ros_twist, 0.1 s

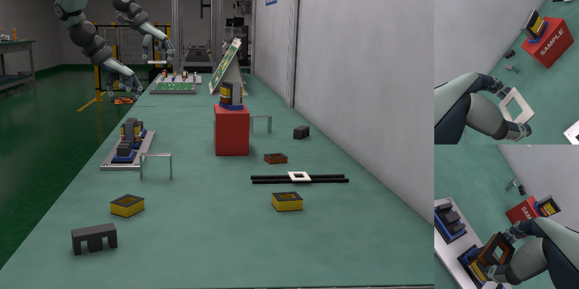R 456 8 144, 0 0 -100, 94 -34 0, 44, tips 13 10 104, 20 67 105, 5 67 105, -8 36 47. L 601 88 237, 0 0 -100, -87 50 0, 53, tips 13 -6 105, 20 -72 106, 5 -71 105, -9 -36 48. Base. Camera 2 -1173 342, 53 81 -26, 84 -54 1

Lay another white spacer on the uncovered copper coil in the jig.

right_twist: {linear: {x: -0.006, y: -0.006, z: 0.003}, angular: {x: 0.00, y: 0.00, z: 0.00}}
right_gripper: {position: 0.030}
right_thumb: {thumb_x: 0.000, thumb_y: 0.000, thumb_z: 0.000}
right_index: {index_x: 0.000, index_y: 0.000, index_z: 0.000}
right_middle: {middle_x: 0.000, middle_y: 0.000, middle_z: 0.000}
right_ring: {ring_x: 0.000, ring_y: 0.000, ring_z: 0.000}
left_twist: {linear: {x: -0.006, y: -0.007, z: 0.004}, angular: {x: 0.00, y: 0.00, z: 0.00}}
left_gripper: {position: 0.038}
left_thumb: {thumb_x: 0.000, thumb_y: 0.000, thumb_z: 0.000}
left_index: {index_x: 0.000, index_y: 0.000, index_z: 0.000}
left_middle: {middle_x: 0.000, middle_y: 0.000, middle_z: 0.000}
left_ring: {ring_x: 0.000, ring_y: 0.000, ring_z: 0.000}
cmd_vel: {linear: {x: 0.015, y: 0.013}, angular: {z: 0.00}}
